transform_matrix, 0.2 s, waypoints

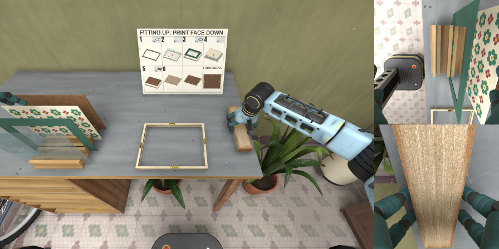R 561 -224 879, 24 0 -97, 0 100 0, 51, tips 17 -34 130, 19 34 130, -19 35 131, -19 -34 131. L 391 498 1098, 0 0 -100, 100 0 0, 112, tips 19 79 123, 19 -80 123, -19 -79 123, -19 79 123. Base. Head 0 51. Camera 127 2 1430, 62 0 -78, 0 -100 0
right matrix: -0.971 0.003 0.238 0.561 0.004 1.000 0.004 -0.224 -0.238 0.005 -0.971 0.879; gripper: 0.051; thumb: 0.017 -0.034 0.130; index: 0.019 0.034 0.130; middle: -0.019 0.035 0.131; ring: -0.019 -0.034 0.131
left matrix: 0.000 1.000 -0.002 0.391 1.000 0.000 0.002 0.498 0.002 -0.002 -1.000 1.098; gripper: 0.112; thumb: 0.019 0.079 0.123; index: 0.019 -0.080 0.123; middle: -0.019 -0.079 0.123; ring: -0.019 0.079 0.123
base: 0.000 0.000 0.000
head: -0.002 0.898

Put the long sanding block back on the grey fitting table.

right matrix: -0.971 0.005 0.239 0.561 0.006 1.000 0.003 -0.225 -0.239 0.004 -0.971 0.875; gripper: 0.083; thumb: 0.018 -0.052 0.130; index: 0.019 0.051 0.130; middle: -0.019 0.050 0.131; ring: -0.019 -0.049 0.131
left middle: -0.019 -0.080 0.123
head: -0.004 0.896
